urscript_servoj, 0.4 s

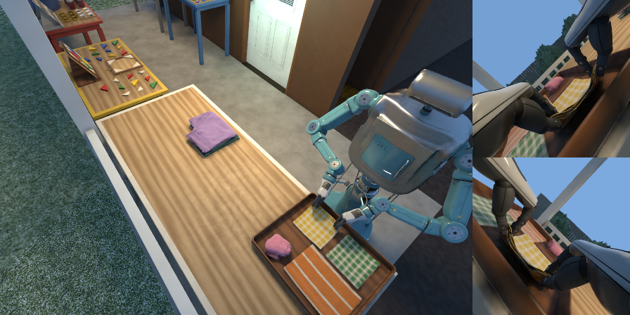R joints 32 30 -64 111 -15 -59 63, 487 -64 853, 39 10 -91, 88 24 40, 0, tips 15 37 126, 20 51 126, 3 51 126. L joints 35 33 -67 111 -14 -58 67, 491 71 851, 39 -11 -91, -88 25 -41, 0, tips 16 -37 126, 22 -51 126, 4 -51 126. Torso joints 329. Base. Camera 1223 151 1970, -41 -49 -77, -80 60 4
servoj([0.5634, 0.5292, -1.1138, 1.9460, -0.2612, -1.0323, 1.1042]) # right
rq_move(255) # right
set_thumb([0.015, 0.037, 0.126]) # right
set_index([0.020, 0.051, 0.126]) # right
set_middle([0.003, 0.051, 0.126]) # right
servoj([0.6171, 0.5711, -1.1733, 1.9372, -0.2525, -1.0092, 1.1628]) # left
rq_move(255) # left
set_thumb([0.016, -0.037, 0.126]) # left
set_index([0.022, -0.051, 0.126]) # left
set_middle([0.004, -0.051, 0.126]) # left
set_torso([0.329])
set_base([0.000, 0.000, 0.0000])

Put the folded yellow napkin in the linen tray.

servoj([0.5653, 0.5339, -1.1116, 1.9547, -0.2549, -1.0372, 1.0997]) # right
rq_move(216) # right
set_thumb([0.015, 0.028, 0.124]) # right
set_index([0.021, 0.064, 0.126]) # right
set_middle([0.004, 0.065, 0.125]) # right
servoj([0.6202, 0.5762, -1.1707, 1.9422, -0.2454, -1.0100, 1.1593]) # left
rq_move(216) # left
set_thumb([0.015, -0.029, 0.125]) # left
set_index([0.022, -0.065, 0.127]) # left
set_middle([0.004, -0.065, 0.126]) # left
